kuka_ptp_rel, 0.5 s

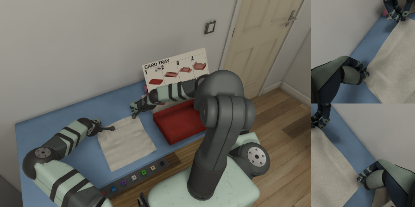R joints 110 11 48 81 33 11 -25, 633 -45 68, 6 8 -99, 98 16 8, 0, tips 13 38 102, 14 48 105, 3 45 104, -11 41 103. L joints 106 34 57 90 34 15 -42, 618 152 59, 6 -9 -99, -99 15 -7, 0, tips 16 -41 102, 19 -52 106, 4 -52 105, -11 -45 102. Torso joints 764. Base. Camera -87 206 911, 62 -33 -71, -47 -88 0

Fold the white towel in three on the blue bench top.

R: PTP_REL {A1 5.71, A2 2.28, A3 1.80, A4 9.14, A5 4.99, A6 0.35, A7 5.08}
L: PTP_REL {A1 4.94, A2 2.11, A3 0.71, A4 6.92, A5 5.66, A6 -0.07, A7 4.49}
